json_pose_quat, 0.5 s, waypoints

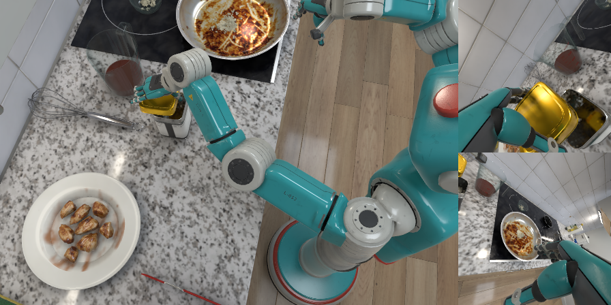R 396 3 295, 0 0 -100, 100 0 0, 63, tips 10 -8 81, 14 69 82, 3 70 83, -8 70 80, -19 69 68. L 488 303 177, 0 0 -100, -67 -74 0, 63, tips 11 10 80, 15 -81 76, 2 -79 78, -10 -78 75, -25 -83 55. Camera 66 397 877, 31 -20 -93, -54 -84 0
{"right": {"position": [0.396, 0.003, 0.295], "rotation": [0.000, -0.707, -0.708, 0.001], "gripper": 0.063, "thumb": [0.010, -0.008, 0.081], "index": [0.014, 0.069, 0.082], "middle": [0.003, 0.070, 0.083], "ring": [-0.008, 0.070, 0.080], "little": [-0.019, 0.069, 0.068]}, "left": {"position": [0.488, 0.303, 0.177], "rotation": [0.002, 0.933, -0.361, -0.001], "gripper": 0.063, "thumb": [0.011, 0.010, 0.080], "index": [0.015, -0.081, 0.076], "middle": [0.002, -0.079, 0.078], "ring": [-0.010, -0.078, 0.075], "little": [-0.025, -0.083, 0.055]}}

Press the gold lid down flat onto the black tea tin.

{"right": {"position": [0.396, 0.003, 0.296]}, "left": {"position": [0.490, 0.302, 0.177], "rotation": [0.001, 0.933, -0.361, 0.001], "thumb": [0.010, -0.011, 0.084], "index": [0.015, -0.074, 0.080], "middle": [0.002, -0.072, 0.079], "ring": [-0.009, -0.070, 0.078], "little": [-0.025, -0.083, 0.054]}}
